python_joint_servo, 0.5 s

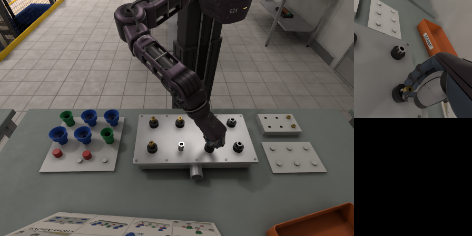R joints 35 77 -48 92 90 -42 -19, 474 -385 98, 0 0 -100, 91 41 0, 8, tips 12 28 104, 20 48 105, 6 49 105, -8 36 47, -18 35 43. Torso joints 741. Base. Camera 705 -670 583, -56 38 -74, 53 85 3
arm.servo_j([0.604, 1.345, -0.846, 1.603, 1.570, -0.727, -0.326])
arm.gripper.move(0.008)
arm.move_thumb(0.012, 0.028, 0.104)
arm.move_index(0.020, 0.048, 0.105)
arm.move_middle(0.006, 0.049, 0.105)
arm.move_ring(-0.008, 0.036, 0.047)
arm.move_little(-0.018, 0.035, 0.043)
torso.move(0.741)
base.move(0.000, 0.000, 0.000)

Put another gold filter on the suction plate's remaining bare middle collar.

arm.servo_j([0.606, 1.347, -0.845, 1.607, 1.568, -0.731, -0.321])
arm.gripper.move(0.017)
arm.move_thumb(0.012, 0.023, 0.105)
arm.move_index(0.020, 0.053, 0.105)
arm.move_middle(0.006, 0.055, 0.105)
arm.move_little(-0.018, 0.034, 0.043)
